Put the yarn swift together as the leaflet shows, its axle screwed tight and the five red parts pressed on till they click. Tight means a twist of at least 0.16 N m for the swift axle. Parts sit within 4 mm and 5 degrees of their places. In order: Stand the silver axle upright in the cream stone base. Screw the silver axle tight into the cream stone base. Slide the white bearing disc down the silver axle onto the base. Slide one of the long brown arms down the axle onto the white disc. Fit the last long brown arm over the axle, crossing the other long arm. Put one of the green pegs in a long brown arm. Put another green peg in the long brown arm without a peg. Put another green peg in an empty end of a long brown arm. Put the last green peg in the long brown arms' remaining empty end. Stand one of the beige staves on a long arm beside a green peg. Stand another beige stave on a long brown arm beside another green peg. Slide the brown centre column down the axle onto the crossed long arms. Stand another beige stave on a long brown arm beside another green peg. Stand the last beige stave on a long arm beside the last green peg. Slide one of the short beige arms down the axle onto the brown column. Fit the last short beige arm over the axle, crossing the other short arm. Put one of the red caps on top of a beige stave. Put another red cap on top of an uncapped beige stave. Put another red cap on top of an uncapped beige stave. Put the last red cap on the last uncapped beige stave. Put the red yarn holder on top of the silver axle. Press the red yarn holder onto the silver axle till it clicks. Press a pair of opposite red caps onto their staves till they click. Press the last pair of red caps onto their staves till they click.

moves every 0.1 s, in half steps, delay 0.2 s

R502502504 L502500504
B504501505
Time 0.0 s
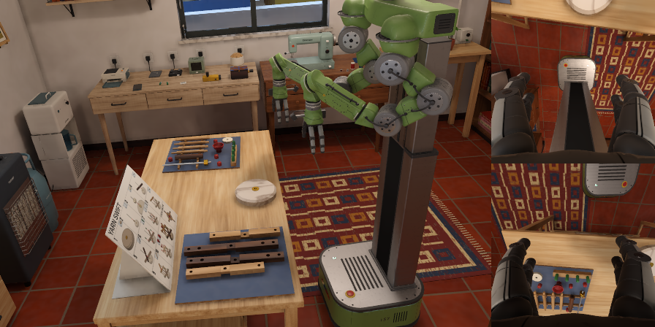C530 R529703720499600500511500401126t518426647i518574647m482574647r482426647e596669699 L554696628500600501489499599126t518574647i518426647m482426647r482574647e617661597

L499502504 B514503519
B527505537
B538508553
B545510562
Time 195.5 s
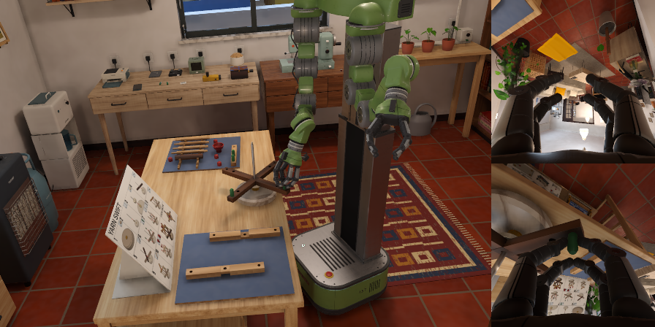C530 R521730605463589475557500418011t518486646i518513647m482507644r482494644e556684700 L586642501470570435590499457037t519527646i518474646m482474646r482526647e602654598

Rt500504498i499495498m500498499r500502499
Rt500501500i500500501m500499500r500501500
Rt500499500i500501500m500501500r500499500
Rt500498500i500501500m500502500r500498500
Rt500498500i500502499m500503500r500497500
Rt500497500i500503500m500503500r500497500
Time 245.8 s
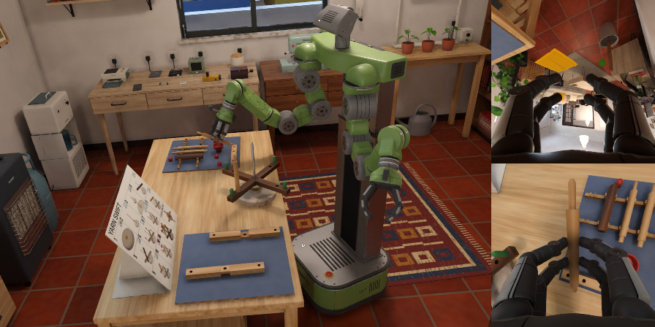C530 R456716693452582469466516593012t518487646i518515647m482515647r482487646e540718725 L586697501470570435590499457037t519527646i518474646m482474646r482526647e602709597

R579456411484480518500
R579454411483478517500
R580454412484478516500
R580454412483478517500
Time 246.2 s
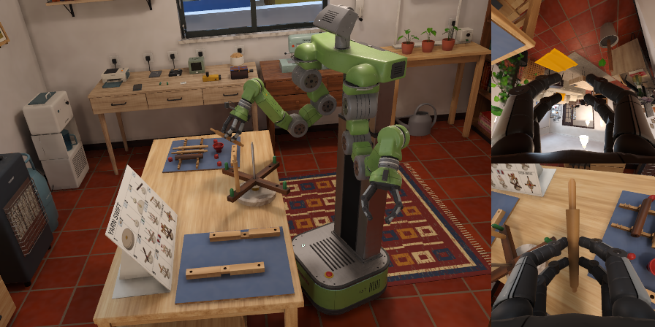C530 R472706674447571454451519585012t518487646i518515647m482515647r482487646e549722724 L586697501470570435590499457037t519527646i518474646m482474646r482526647e602709597

R582452414483478517500
R583452412482478519500
R585454409480478520500
R583456405479478522500
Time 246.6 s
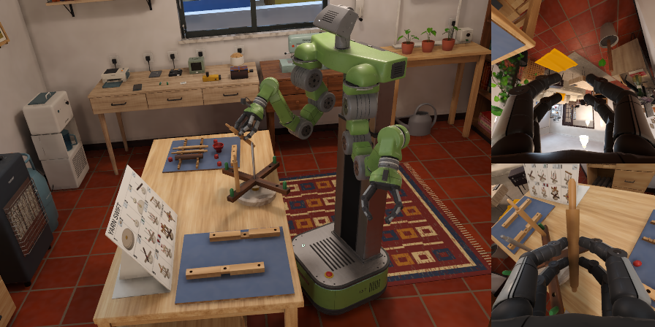C530 R487696657446560441439520576012t518487646i518515647m482515647r482487646e553725722 L586697501470570435590499457037t519527646i518474646m482474646r482526647e602709597

R583462402478476524500
R580470402476476527500
R577490403471476533500
R574512403468474538500t500516493i501477489m501477489r501522490
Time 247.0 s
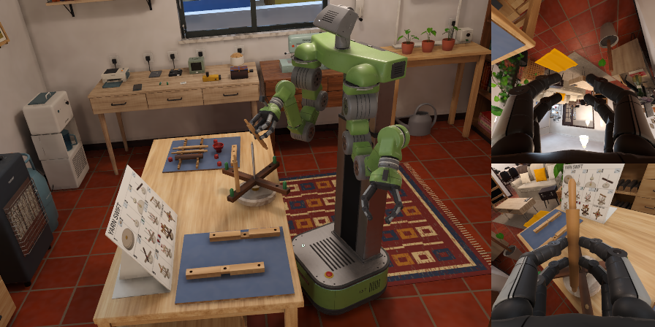C530 R503688636447541426425518564012t518487646i518515647m482515647r482487646e556729719 L586697501470570435590499457037t519527646i518474646m482474646r482526647e602709597

R560544417468476541500
R540574435471480541500
R522590462478484531500
R513592482485488521500
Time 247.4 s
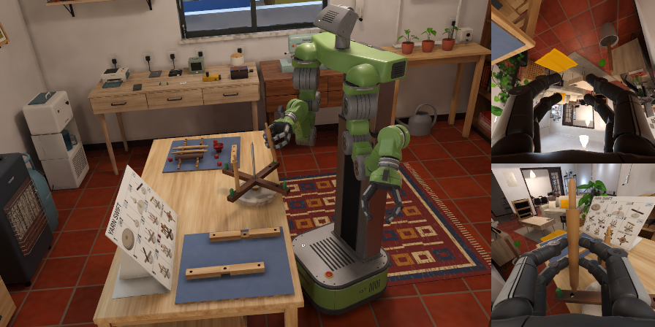C530 R515696616453508412412505548012t518487646i518515647m482515647r482487646e561739730 L586697501470570435590499457037t519527646i518474646m482474646r482526647e602709597

R505576496492494511500
R502560501
R500534503497498500500
hold
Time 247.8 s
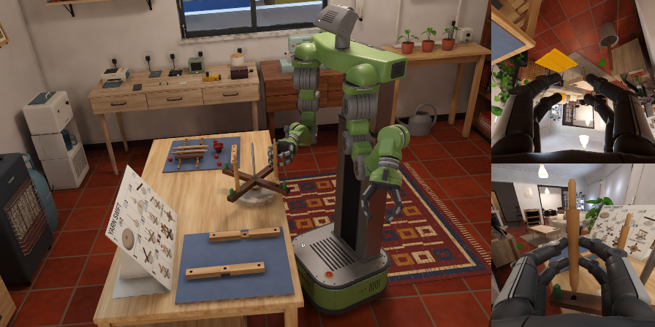C530 R516709615455500410410501545012t518487646i518515647m482515647r482487646e564742740 L586697501470570435590499457037t519527646i518474646m482474646r482526647e602709597

hold
hold
R500508503
R503514502
R503518502502500501500
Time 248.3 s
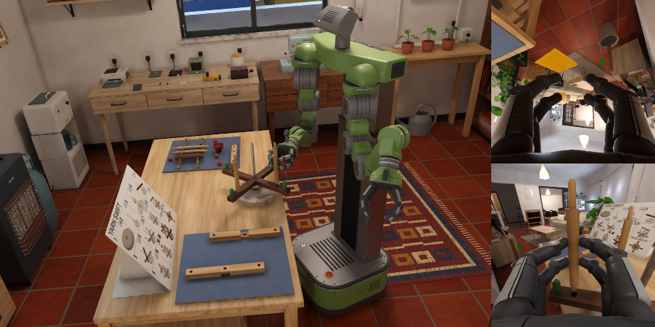C530 R516711615456500410410501544012t518487646i518515647m482515647r482487646e565742741 L586697501470570435590499457037t519527646i518474646m482474646r482526647e602709597

R500518503
R500518503
R500516503
hold
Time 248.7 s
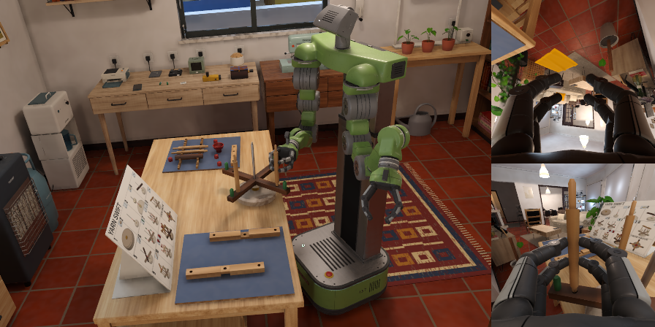C530 R517714614456500410410501544012t518487646i518515647m482515647r482487646e565742742 L586697501470570435590499457037t519527646i518474646m482474646r482526647e602709597

Ri501477488m501477488r501522490
hold
Ri501477489m501477489r501522490
R499504504
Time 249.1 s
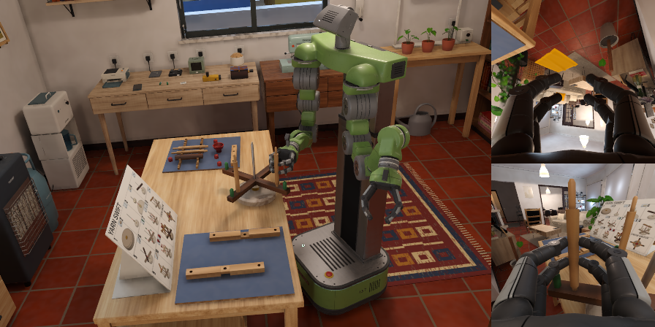C530 R517715614456500410410500544012t518487646i518514646m482514646r482487646e565742743 L586697501470570435590499457037t519527646i518474646m482474646r482526647e602709597

R499508504
R498514503
R498516503
R498512503
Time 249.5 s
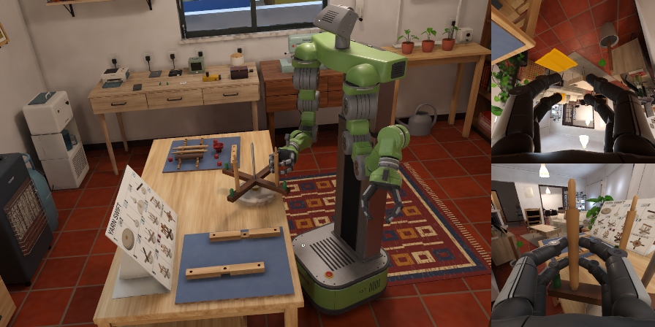C530 R517717614456500410410501544012t518487646i518514646m482514646r482487646e565742743 L586697501470570435590499457037t519527646i518474646m482474646r482526647e602709597

R499508504
hold
hold
hold
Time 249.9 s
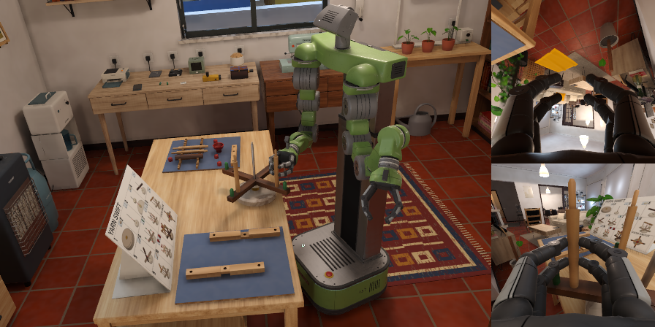C530 R517718614456500410410501544012t518487646i518514646m482514646r482487646e565742743 L586697501470570435590499457037t519527646i518474646m482474646r482526647e602709597

Ri501477489m501477489r501522490
Rt500513495i501481492m501481492r501518493
Rt500505498i500493497m500493497r500507497
Rt500499500i500501500m500501500r500499500
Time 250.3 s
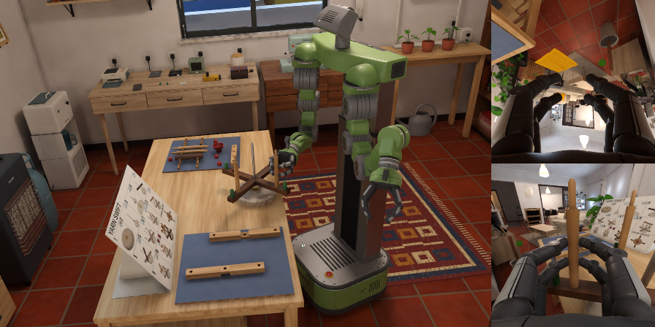C530 R517718614456500410410501544012t518486647i518515646m482514646r482486647e565742743 L586697501470570435590499457037t519527646i518474646m482474646r482526647e602709597

Rt500499500i500501500m500501500
Rt500498500i500501500m500501500r500499500
Rt500498500i500502500m500502500r500498500
Rt500495500i500505500m500505500r500495500
Rt500490500i500510500m500510500r500489500
Rt500490500r500490500
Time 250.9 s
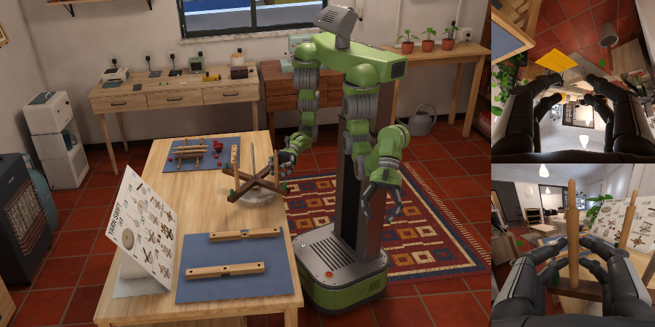C530 R517718614456500410410501544020t518482647i518518647m482518647r482483647e565742743 L586697501470570435590499457037t519527646i518474646m482474646r482526647e602709597

hold
hold
hold
R501502506
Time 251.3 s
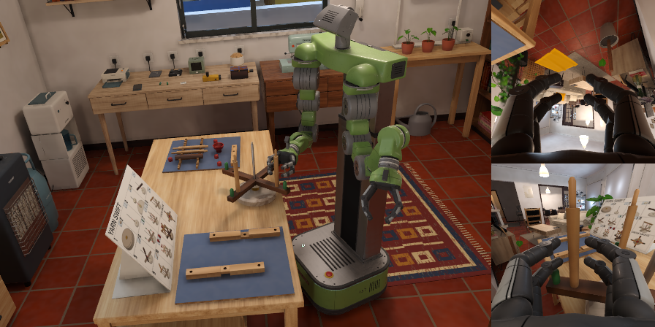C530 R517718614456500410410501544038t518473647i518527647m482527647r482473647e565742743 L586697501470570435590499457037t519527646i518474646m482474646r482526647e602709597

R508502520
R516502539
R521502557501502498500
R517500566505504494500
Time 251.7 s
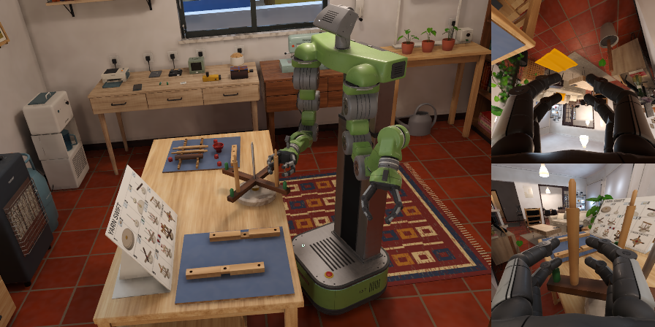C530 R518719618456501410410501544039t518472647i518527647m482527647r482473647e566741748 L586697500470570435590499457037t519527646i518474646m482474646r482526647e602709597

R485496576516508482500
R450494583527514470500
R418490579537516462500
R399488572542518459500
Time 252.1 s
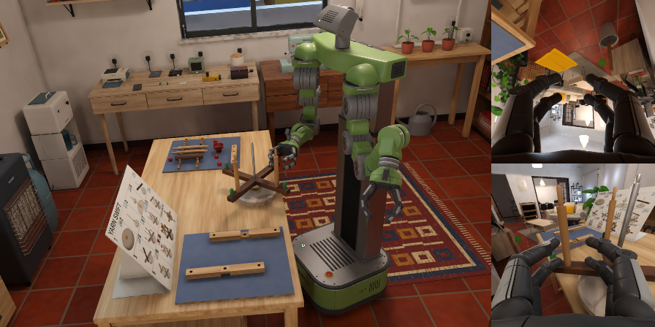C530 R516718633452515414414507550039t518472647i518527647m482527647r482473647e571737756 L586697501470570435590499457037t519527646i518474646m482474646r482526647e602709597

R386488566544520460500
R380492564545522461500
R376496566545524461500
R377502569544528463500
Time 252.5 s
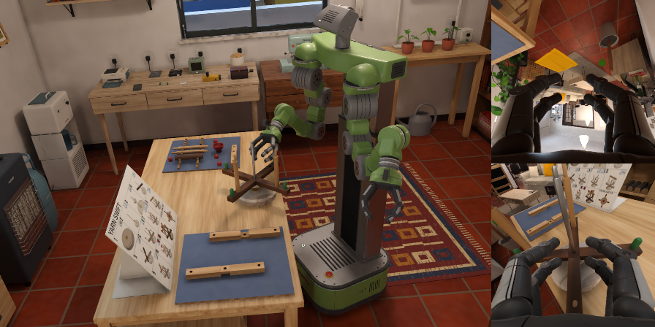C530 R494717646451553431424512564039t518472647i518527647m482527647r482473647e566735733 L586697500470570435590499457037t519527646i518474646m482474646r482526647e602709597

R380510571542530466500
R385518575541534470500
R391524579536536474500
R398528584534538477500
